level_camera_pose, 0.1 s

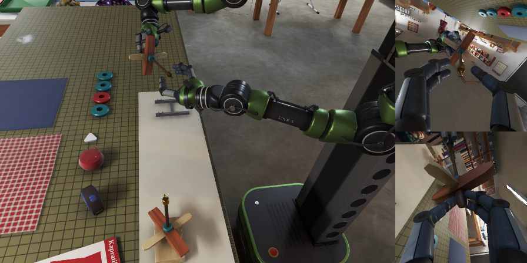R -161 480 877, -5 6 -100, -32 -95 -4, 12, tips 0 -15 145, 12 15 145, -12 13 146. L -65 474 730, -57 4 82, -77 32 -55, 37, tips 0 27 145, 12 -28 146, -12 -27 146. Base. Camera 712, 3 70 72, 100 -4 0
R460620469495506400468405496012t500500500i500500500m500500500 L484618432443504582423532445037t500500500i500500500m500500500 B500500500

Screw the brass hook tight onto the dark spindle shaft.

R460620469495506400468405496000t500514494i500487495m500488495 L484618433442503581428546447038t500501500m500499500
